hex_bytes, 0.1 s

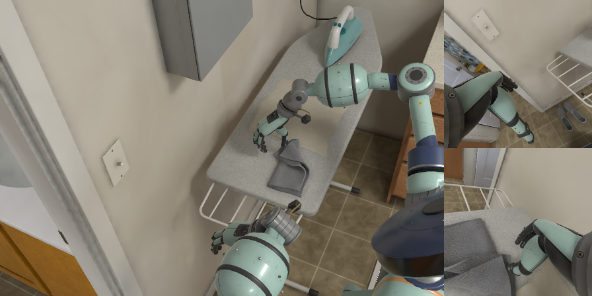R 69 1172 1067, 12 99 3, -99 12 -12, 46, tips 15 16 125, 21 77 125, 4 77 126, -13 78 122. L -36 1036 608, 0 100 0, 89 0 -46, 96, tips 15 12 123, 21 -106 124, 4 -106 125, -13 -107 122. Camera 2097, -6 74 67, 100 8 0

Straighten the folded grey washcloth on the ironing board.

7F98068357FE7F37D583E800800800800800800800800800800800800800800800800800800000800800800800800800800800800800800800
